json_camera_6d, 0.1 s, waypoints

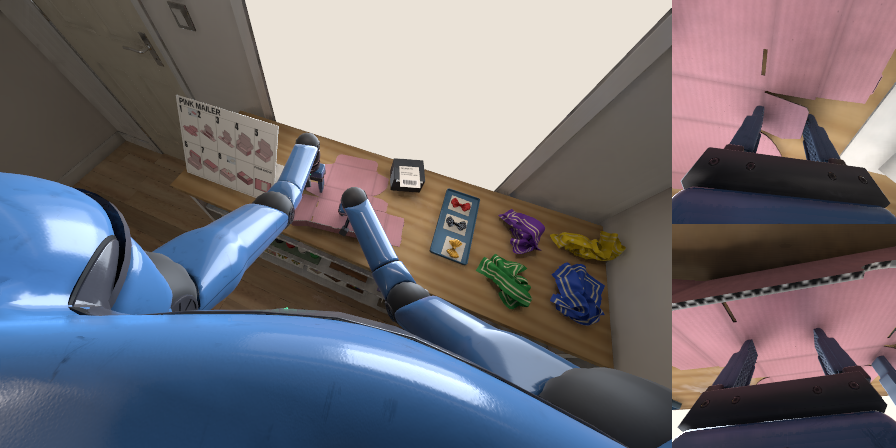R 70 -35 931, 8 16 98, -97 -21 11, 80. L -90 -151 989, 1 47 88, -96 -23 13, 55. Camera 824, 0 -47 -88
{"right": {"position": [0.070, -0.035, 0.931], "rotation": [-0.219, 0.966, -0.136, -0.973, -0.205, 0.109], "gripper": 0.080}, "left": {"position": [-0.090, -0.151, 0.989], "rotation": [-0.269, 0.850, -0.453, -0.963, -0.234, 0.133], "gripper": 0.055}}

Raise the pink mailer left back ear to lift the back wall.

{"right": {"position": [0.070, -0.031, 0.938], "rotation": [-0.213, 0.967, -0.143, -0.974, -0.198, 0.113], "gripper": 0.080}, "left": {"position": [-0.090, -0.152, 0.990], "rotation": [-0.268, 0.848, -0.457, -0.963, -0.233, 0.134], "gripper": 0.055}}
